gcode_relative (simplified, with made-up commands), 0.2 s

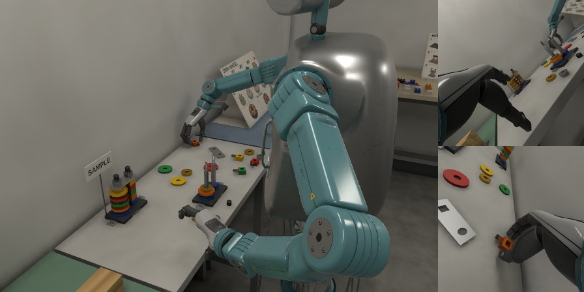R 540 -383 25, 0 0 -100, 55 83 0, 40, tips 15 19 124, 21 74 125, 4 74 125. L 274 250 82, 55 -33 -77, -66 40 -64, 96, tips 15 12 123, 21 -106 124, 4 -106 125. Base. Camera -36 970 710, 30 -85 -44, -94 -33 0

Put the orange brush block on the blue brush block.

T1 G91 G1 X0.2 Y-0.7 Z-2.7 A0.0 B0.0 C0.0 S39.6
